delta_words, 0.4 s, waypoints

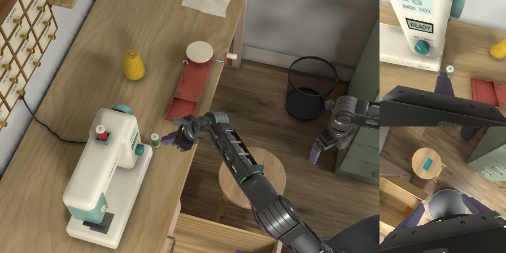R 431 1518 798, 0 100 0, 88 0 48, 110. L -114 1509 844, -63 75 20, 32 1 95, 0. Camera 2458, -2 86 51, 100 2 0

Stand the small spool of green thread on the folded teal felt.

R right 0 tipaway 0 L left 6 down 10 away 32 tipaway 3 ccw 5 tipleft 7 open 38
